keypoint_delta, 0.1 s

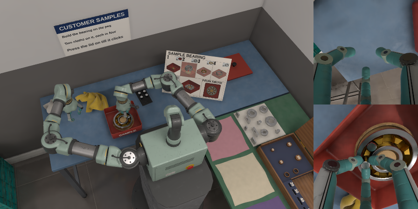R -196 1512 899, 0 100 1, -76 1 -66, 14, tips 0 -15 146, 13 7 145, -13 8 145. L -484 1394 815, 0 100 0, 89 0 46, 45, tips 0 30 147, 27 -15 146, -26 -15 147. Base. Camera 1560, 0 84 54, 100 -1 0

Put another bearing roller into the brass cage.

R500500500489500491510500509t500502499i497498499m503498498 L500500500496500498504500502i500500500m500500500 B500500500
